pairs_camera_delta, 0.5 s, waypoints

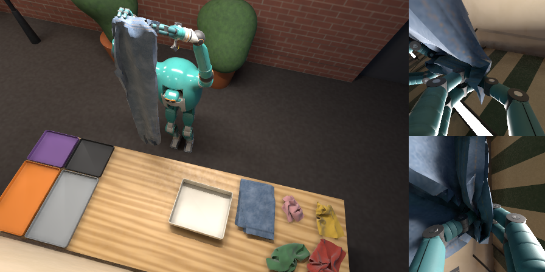R -351 -500 959, 11 42 -90, 18 -90 -40, 1, tips 0 -9 143, 12 10 148, -12 10 149. L -216 -465 949, -79 6 -62, 59 38 -72, 0, tips 0 7 144, 12 -8 146, -12 -4 146. Base. Camera 2483, 5 -48 -87

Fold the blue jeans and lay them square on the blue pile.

R: position x=-1 y=+1 z=-1 rotation rx=-0.1 ry=-0.1 rz=+0.0 grip=-1 thumb thumb_x=+0 thumb_y=+22 thumb_z=-11 index index_x=+0 index_y=-24 index_z=-13 middle middle_x=+0 middle_y=-25 middle_z=-13 | L: position x=+0 y=+1 z=+0 rotation rx=+0.0 ry=+0.0 rz=+0.0 thumb thumb_x=+0 thumb_y=-22 thumb_z=-13 index index_x=+0 index_y=+18 index_z=-9 middle middle_x=+0 middle_y=+19 middle_z=-10 | base forward=-5 left=+29 turn_left=+0.1
